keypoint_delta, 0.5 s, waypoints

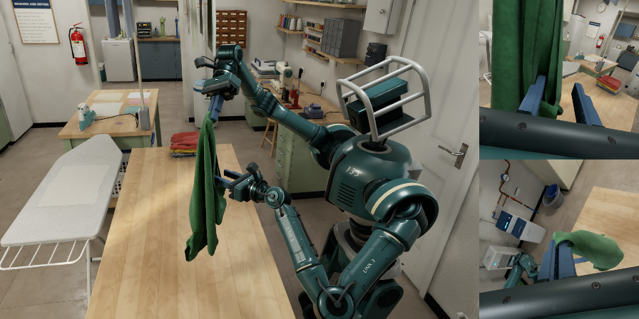R -68 313 872, -21 69 -69, -72 36 59, 2. L -43 520 897, -78 3 63, 63 0 78, 40. Base. Camera 1790, 1 46 89, 100 -2 0

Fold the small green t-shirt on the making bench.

R500500500497501503503498497 L496500503475501469525501531 B500500500
